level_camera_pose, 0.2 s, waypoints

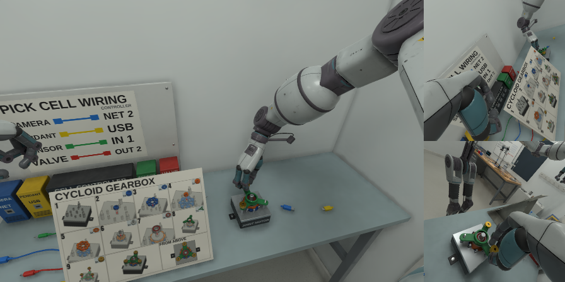R 136 578 575, 0 100 0, -72 0 -69, 16, tips 21 39 153, 33 75 154, 9 77 155. L -449 324 357, 0 100 0, -41 0 -91, 8, tips 24 -38 133, 26 -79 136, 9 -54 93. Base. Camera 1553, 0 56 83, 100 0 0
R534645394500600500428500431016t500500500i500500500m500500500 L388581339500600500459500409008t500500500i500500500m500500500 B500500500

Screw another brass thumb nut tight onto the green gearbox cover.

R534646394500600500428500431001t499508498i500497499m500495498 Lm500499500
